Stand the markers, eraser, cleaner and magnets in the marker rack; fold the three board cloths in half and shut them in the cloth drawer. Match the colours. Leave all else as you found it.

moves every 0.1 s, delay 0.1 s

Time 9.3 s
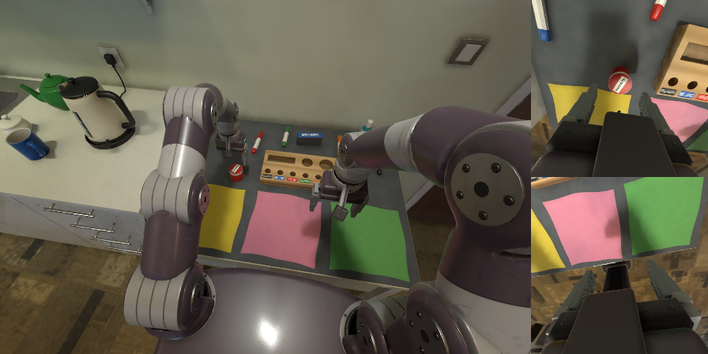C554 R542641325500600500599500484094e548535275 L469677394500600500599500485076e464575341 E510555

hold
L500498498
hold
hold
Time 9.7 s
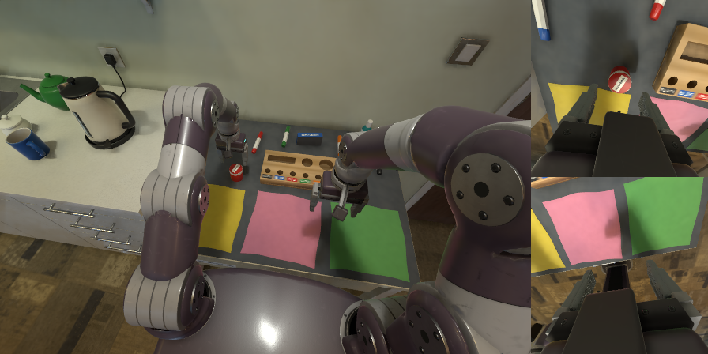C554 R542641325500600500599500484094e548535275 L469677394500600500599500485076e464574341 E510555

hold
L501503499
L501508498501500500503
L500516498
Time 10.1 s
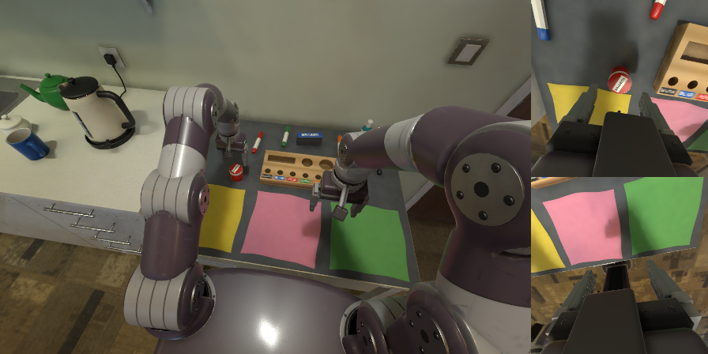C554 R542641325500600500599500484094e548535275 L469678394500600500599500485078e464575341 E510555

L500523498500500500494
L499526498
L499525498
L499518499
